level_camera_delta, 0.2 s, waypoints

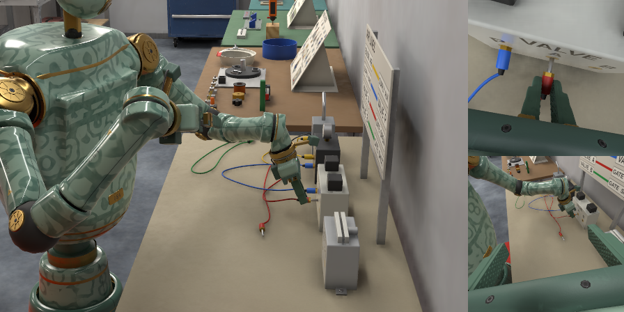R -92 461 1316, 27 40 88, 96 -13 -24, 110. L 179 799 1697, 39 92 -2, -6 0 -100, 14. Base. Camera 851, 0 37 93, 100 0 0

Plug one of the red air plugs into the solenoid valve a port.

R500500500 L520500499500501501486 B500500500
